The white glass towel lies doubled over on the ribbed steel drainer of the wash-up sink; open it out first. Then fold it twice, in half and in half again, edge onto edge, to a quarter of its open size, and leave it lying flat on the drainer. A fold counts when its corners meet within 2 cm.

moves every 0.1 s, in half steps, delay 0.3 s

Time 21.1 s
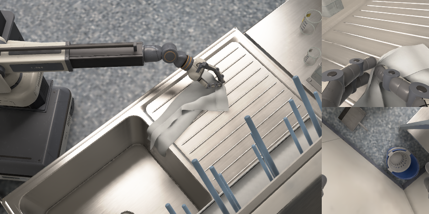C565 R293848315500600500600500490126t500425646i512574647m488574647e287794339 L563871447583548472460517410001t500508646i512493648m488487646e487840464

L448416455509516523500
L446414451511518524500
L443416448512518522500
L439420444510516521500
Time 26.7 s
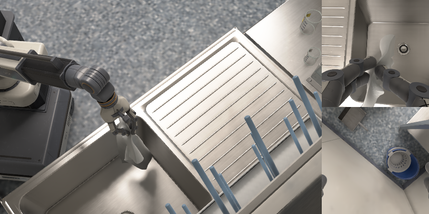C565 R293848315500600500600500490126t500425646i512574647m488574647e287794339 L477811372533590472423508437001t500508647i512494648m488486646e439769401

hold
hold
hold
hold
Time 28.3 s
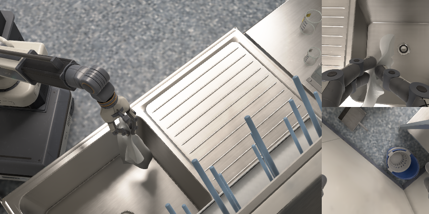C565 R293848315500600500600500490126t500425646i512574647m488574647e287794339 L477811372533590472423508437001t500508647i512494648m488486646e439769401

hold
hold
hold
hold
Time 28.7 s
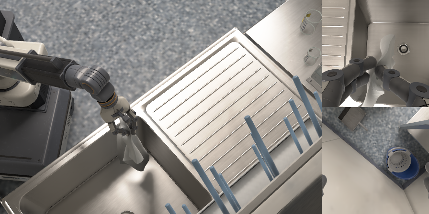C565 R293848315500600500600500490126t500425646i512574647m488574647e287794339 L477811372533590472423508437001t500508647i512494648m488486646e439769401

hold
hold
hold
hold
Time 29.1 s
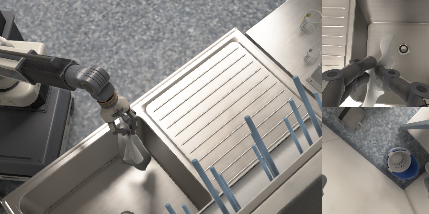C565 R293848315500600500600500490126t500425646i512574647m488574647e287794339 L477811372533590472423508437001t500508647i512494648m488486646e439769401

hold
hold
hold
hold
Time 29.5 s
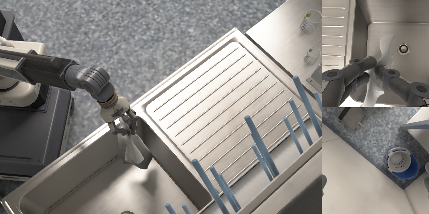C565 R293848315500600500600500490126t500425646i512574647m488574647e287794339 L477811372533590472423508437001t500508647i512494648m488486646e439769401

hold
hold
hold
hold
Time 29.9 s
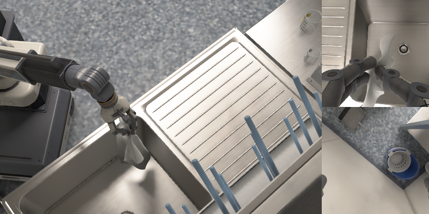C565 R293848315500600500600500490126t500425646i512574647m488574647e287794339 L477811372533590472423508437001t500508647i512494648m488486646e439769401

hold
hold
hold
hold
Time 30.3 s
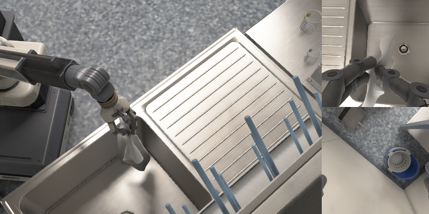C565 R293848315500600500600500490126t500425646i512574647m488574647e287794339 L477811372533590472423508437001t500508647i512494648m488486646e439769401

hold
hold
hold
hold
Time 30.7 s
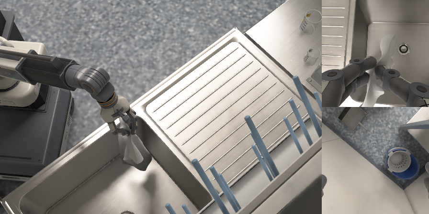C565 R293848315500600500600500490126t500425646i512574647m488574647e287794339 L477811372533590472423508437001t500508647i512494648m488486646e439769401

hold
hold
hold
hold
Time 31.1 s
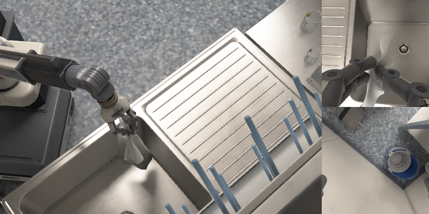C565 R293848315500600500600500490126t500425646i512574647m488574647e287794339 L477811372533590472423508437001t500508647i512494648m488486646e439769401

hold
hold
hold
hold
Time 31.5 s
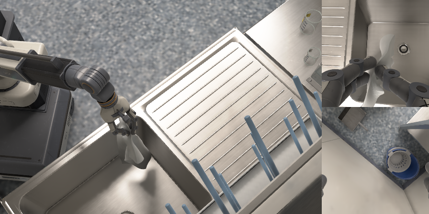C565 R293848315500600500600500490126t500425646i512574647m488574647e287794339 L477811372533590472423508437001t500508647i512494648m488486646e439769401

hold
hold
hold
hold
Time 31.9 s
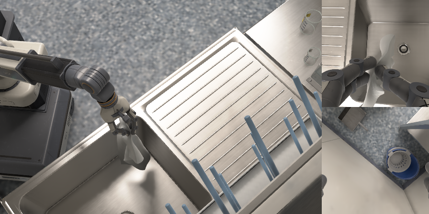C565 R293848315500600500600500490126t500425646i512574647m488574647e287794339 L477811372533590472423508437001t500508647i512494648m488486646e439769401

hold
hold
hold
hold
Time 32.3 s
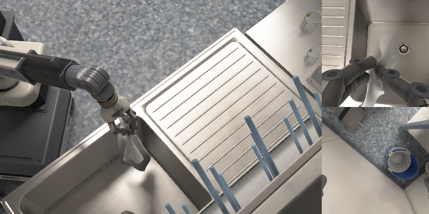C565 R293848315500600500600500490126t500425646i512574647m488574647e287794339 L477811372533590472423508437001t500508647i512494648m488486646e439769401

hold
hold
hold
hold
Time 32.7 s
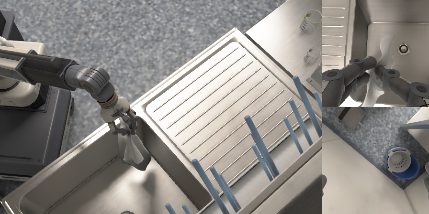C565 R293848315500600500600500490126t500425646i512574647m488574647e287794339 L477811372533590472423508437001t500508647i512494648m488486646e439769401

hold
hold
hold
L502506504500498500500
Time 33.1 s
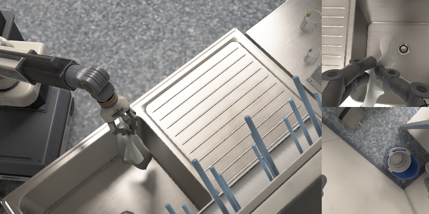C565 R293848315500600500600500490126t500425646i512574647m488574647e287794339 L477811372533590472423508437001t500508647i512494648m488486646e439769401

L507516507499496497500
L515530510497492493500
L521542511494488491500
L527554513492484490500
L531558515493484488500
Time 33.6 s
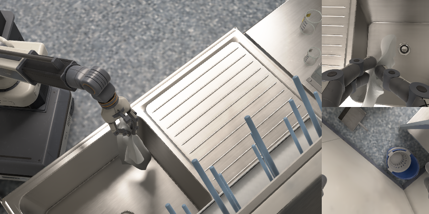C565 R293848315500600500600500490126t500425646i512574647m488574647e287794339 L478813373533590473424508436001t500508647i512494648m488486646e439771401

L531562518494484487500
L531562518493484486500
L531560518492484487500
L531558515493484488500
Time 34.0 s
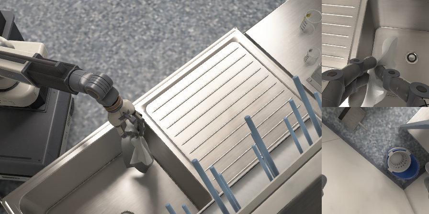C565 R293848315500600500600500490126t500425646i512574647m488574647e287794339 L484824375542586472431511428001t500508647i512494648m488486646e439782404

L529556514493484488500
L527550513495486490500
L518536512495490492500
L512522508497494493500
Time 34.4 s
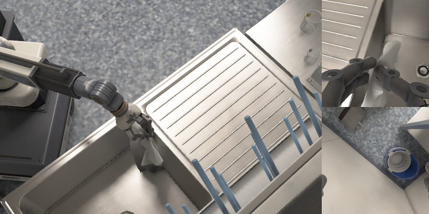C565 R293848315500600500600500490126t500425646i512574647m488574647e287794339 L491837378553581474441512420001t500508646i512494648m488486646e438797406

L504508505498496496500
hold
hold
hold
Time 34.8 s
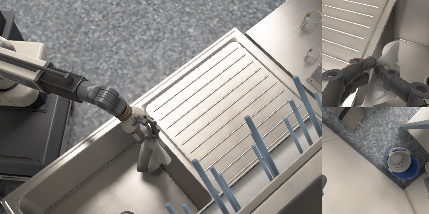C565 R293848315500600500600500490126t500425646i512574647m488574647e287794339 L496846380559577475448513416001t500508646i512494648m488486646e438806407

hold
hold
L506500506
L516504513501498503500
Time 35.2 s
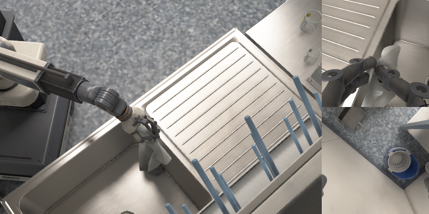C565 R293848315500600500600500490126t500425646i512574647m488574647e287794339 L496847380560576475449513415001t500508646i512494648m488486646e438807407

L528508523501494506500
L540512531503494507500
L545516534503494507500
L545520537503494507500
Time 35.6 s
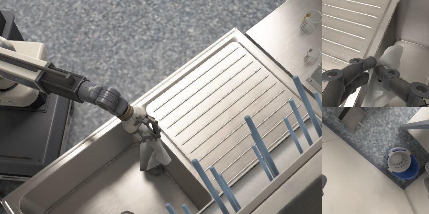C565 R293848315500600500600500490126t500425646i512574647m488574647e287794339 L498847381559577476449512415001t500508646i512494648m488486646e440807408

L536526533503496507500
L525534528501500506500
L513538520502504504500
L504540519502508504500
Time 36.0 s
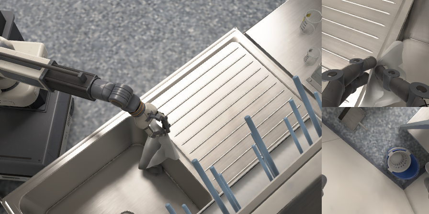C565 R293848315500600500600500490126t500425646i512574647m488574647e287794339 L507851388556580480453512413001t500508646i512494648m488486646e450808410

L496538517501510506500
L490534515501512506500
L487532513504514505500
L485530512504514505500
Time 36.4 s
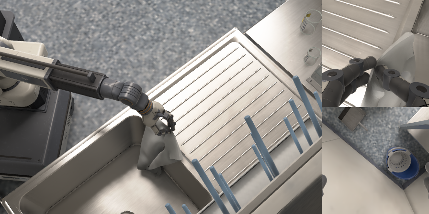C565 R293848315500600500600500490126t500425646i512574647m488574647e287794339 L511860392553583480450511414001t500508646i512494648m488486646e455814414

L485530512501512506500
L486528510501512506500
L489520510502510504500
L491510506501506503500
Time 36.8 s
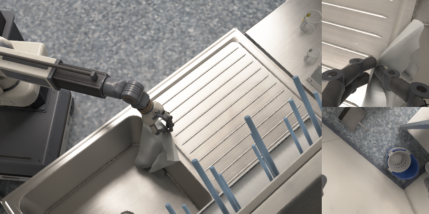C565 R293848315500600500600500490126t500425646i512574647m488574647e287794339 L509866395548585477443511419001t500508646i512494648m488486646e456819418

hold
hold
L499498502
hold
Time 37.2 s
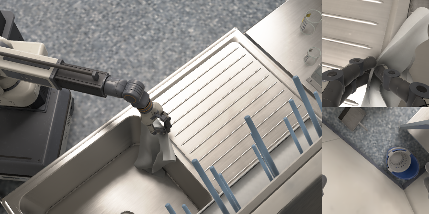C565 R293848315500600500600500490126t500425646i512574647m488574647e287794339 L506872397543586475436510424001t500508647i512494648m488486646e456822420

hold
hold
hold
hold
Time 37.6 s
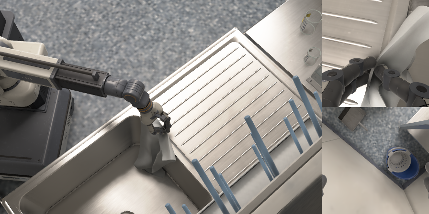C565 R293848315500600500600500490126t500425646i512574647m488574647e287794339 L506873397543587474436509424001t500508647i512494648m488486646e456823421

L501496506
L507498512501498498500
L514498519501494498500
L520500525500492500500
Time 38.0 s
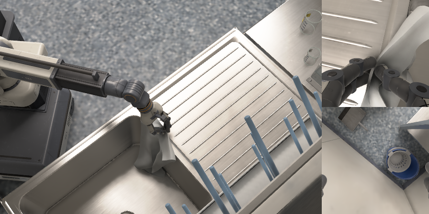C565 R293848315500600500600500490126t500425646i512574647m488574647e287794339 L506873397543587475436509424001t500508647i512494648m488486646e456823421

L524500530500492500500
L526500534500494500500
L527498532500496500500
L527498532
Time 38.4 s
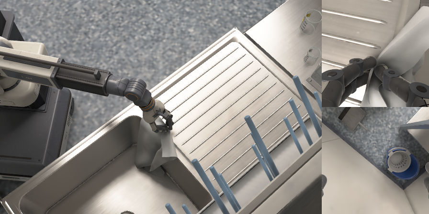C565 R293848315500600500600500490126t500425646i512574647m488574647e287794339 L508873399544586476438510422001t500508647i512493648m488486646e458823422

L527498532
L525498528
L517496521
L511496517
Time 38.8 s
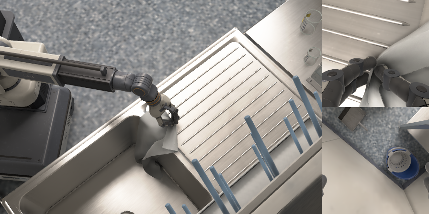C565 R293848315500600500600500490126t500425646i512574647m488574647e287794339 L514873405545587478441510420001t500508647i512493648m488486646e463823427

hold
hold
hold
hold
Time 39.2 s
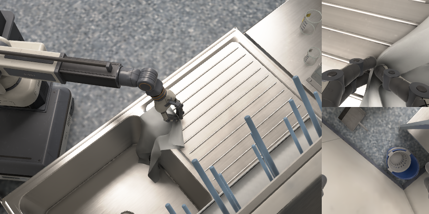C565 R293848315500600500600500490126t500425646i512574647m488574647e287794339 L519874411545587478441510420001t500508646i512493648m488486646e467823430

hold
hold
hold
hold
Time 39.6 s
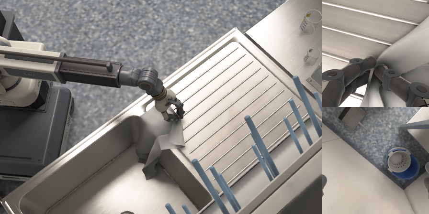C565 R293848315500600500600500490126t500425646i512574647m488574647e287794339 L519874411545587478441510420001t500508646i512493648m488486646e468823431

hold
hold
hold
hold
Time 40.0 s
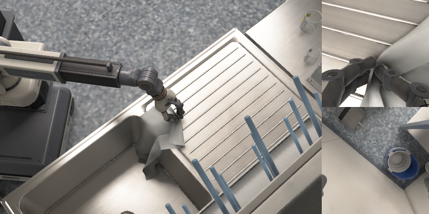C565 R293848315500600500600500490126t500425646i512574647m488574647e287794339 L519874411545587478441510420001t500508646i512493648m488486646e468823431

hold
hold
hold
hold
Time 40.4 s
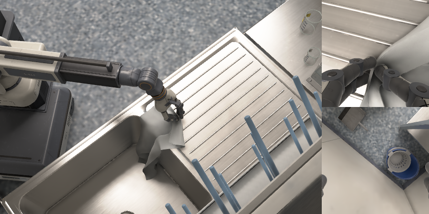C565 R293848315500600500600500490126t500425646i512574647m488574647e287794339 L519874411545587478441510420001t500508646i512493648m488486646e468823431

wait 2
R497492501 L499490502
R497480501e500482500 L499480502e500484500
R499466502e500468500 L499466502e500470500
R499454502e500458500 L499454502e503458499
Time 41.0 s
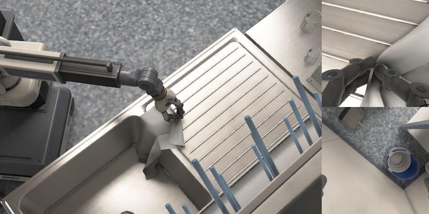C565 R293848315500600500600500490126t500425646i512574647m488574647e287794339 L519874411545587478441510420001t500508646i512493648m488486646e468823431

R499450502e500452500 L497448501e500454500
R497450501e500452500 L497448501e500452500
R497450501e500452500 L499448502e500452500
R496456502e500458500 L499456502e500460500
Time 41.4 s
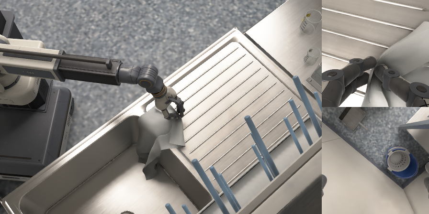C565 R293841315500600500600500490126t500425646i512574647m488574647e287788339 L520868411545587478441510420001t500508646i512493648m488486646e468817431

R498458503e499460502 L499456502e500460500
R499460502e500462500 L497458501e500462500
R499458502e500460500 L497456501e500460500
R497456501e500458500 L499454502e501458498
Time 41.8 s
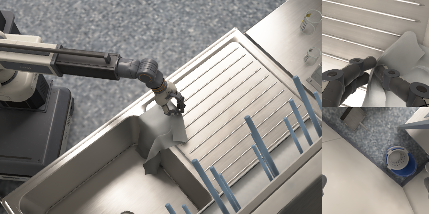C565 R293832315500600500600500490126t500425646i512574647m488574647e287779339 L520858411545587478441510420001t500508647i512493648m488486646e468808431

R497458501e500462500 L499458502e503460499
R497466501e500468500 L499464502e502466501
R499464502e500466500 L497462501e500464500
R499458502e500460500 L497456501e500458500
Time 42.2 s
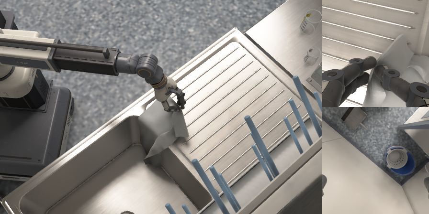C565 R293823315500600500600500490126t500425646i512574647m488574647e287770339 L520849411545587478441510420001t500508647i512493648m488486646e468799431

R497452501e500454500 L497452501e500456500
R496456502e500460500 L499456502e503460499
R496466502e499468502 L499466502e502466501
R499480502e499480502 L499478502e500478500
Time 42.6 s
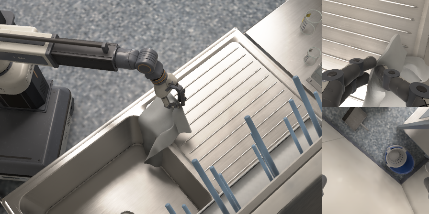C565 R293815315500600500600500490126t500425646i512574647m488574647e288762339 L520841411545587478441510420001t500508646i512493648m488486646e468791431

hold
hold
hold
hold
